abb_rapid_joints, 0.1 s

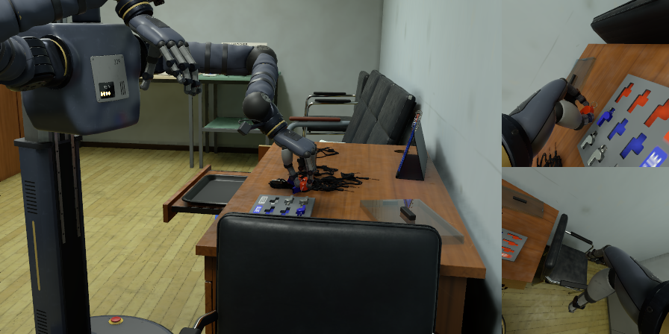R joints 113 63 -83 123 -98 89 -120, 471 -236 1116, 0 0 -100, 100 0 0, 96, tips 15 -12 123, 21 106 124, 4 106 125, -13 107 122, -28 104 102. L joints 88 35 -106 103 37 -68 78, 602 134 852, 13 15 -98, -99 8 -12, 6, tips 15 -32 125, 15 -62 126, 7 -45 65, -10 -41 58, -22 -41 52. Torso joints 641. Base. Camera 1122 -1148 1234, -45 86 -24, 89 46 1
T_ROB_R: MoveAbsJ [113.4,62.6,-82.6,122.7,-97.8,89.5,-120.2], vmax, fine, tool0;
T_ROB_R: g_MoveTo 96.0;
T_ROB_R: Set_thumb [15.0,-12.0,123.1];
T_ROB_R: Set_index [21.1,105.7,124.2];
T_ROB_R: Set_middle [4.0,106.2,125.3];
T_ROB_R: Set_ring [-12.5,106.7,121.6];
T_ROB_R: Set_little [-28.2,104.4,102.2];
T_ROB_L: MoveAbsJ [87.8,34.8,-106.5,102.9,37.0,-67.9,78.5], vmax, fine, tool0;
T_ROB_L: g_MoveTo 6.1;
T_ROB_L: Set_thumb [15.0,-32.0,124.8];
T_ROB_L: Set_index [15.2,-61.6,126.2];
T_ROB_L: Set_middle [6.9,-44.6,64.6];
T_ROB_L: Set_ring [-10.4,-41.5,57.6];
T_ROB_L: Set_little [-21.7,-41.0,52.4];
Set_torso [641.4];
Set_base [0.0,0.0,0.0];

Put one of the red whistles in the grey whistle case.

T_ROB_R: MoveAbsJ [113.6,62.4,-82.5,122.6,-97.6,89.6,-120.2], vmax, fine, tool0;
T_ROB_L: MoveAbsJ [86.2,24.6,-105.8,96.1,36.8,-74.3,84.8], vmax, fine, tool0;
T_ROB_L: g_MoveTo 0.0;
T_ROB_L: Set_thumb [15.9,-41.1,122.7];
T_ROB_L: Set_index [16.3,-52.5,123.8];
T_ROB_L: Set_ring [-10.0,-41.3,57.8];
T_ROB_L: Set_little [-21.3,-41.0,52.2];
Set_torso [640.5];
Set_base [0.2,0.0,0.0];
